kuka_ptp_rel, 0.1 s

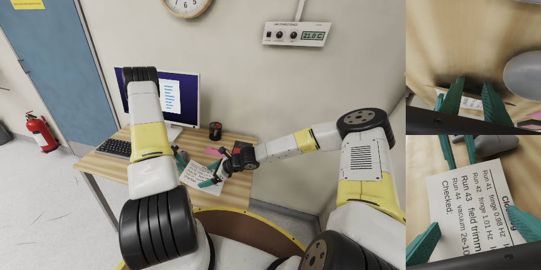R joints 19 75 46 115 64 -9 26, 500 202 18, 4 71 -70, 100 -6 0, 110. L joints 31 57 -13 91 39 67 19, 507 319 20, -4 -70 -71, 100 -6 0, 30. Camera -52 30 674, 77 26 -58, 32 -95 0

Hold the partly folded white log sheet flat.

L: PTP_REL {A1 0.03, A2 0.02, A3 -0.02, A4 -0.06, A5 -0.02, A6 0.07, A7 0.02}
L: GRIP(58.9)
